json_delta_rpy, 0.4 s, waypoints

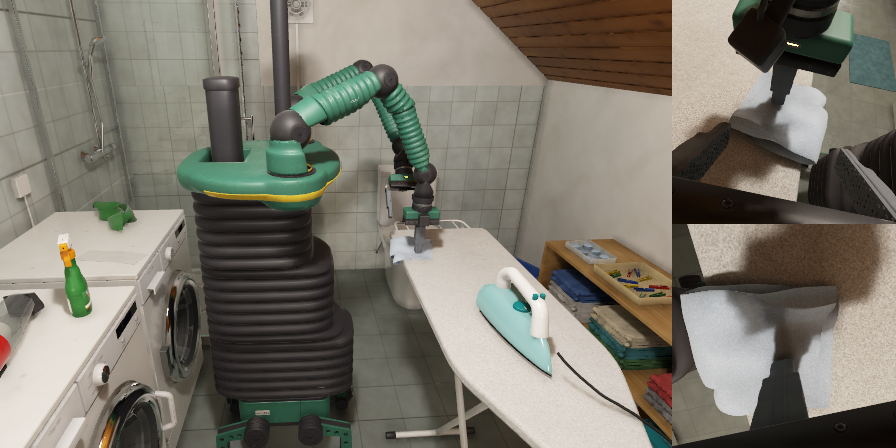R 468 -51 899, 0 1 -100, 100 1 0, 0. L 451 60 982, 1 -62 -79, -100 -1 0, 110. Base. Camera 117 -1337 1524, 5 92 -38, 100 -6 0

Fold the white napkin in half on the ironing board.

{"right": {"position": {"x": -9.2, "y": -28.3, "z": 68.3}, "rotation": {"roll": 2.5, "pitch": -0.3, "yaw": 0.4}}, "left": {"position": {"x": 0.0, "y": 0.2, "z": 0.1}}, "base": {"forward": 0.0, "left": 0.1, "turn_left": 0.0}}
